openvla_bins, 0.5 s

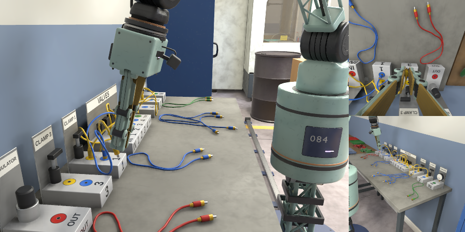R -123 52 647, -26 92 28, -18 24 -95, 12. Camera 1249, -1 -95 -31

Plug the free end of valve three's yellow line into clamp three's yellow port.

98 151 128 140 110 160 0
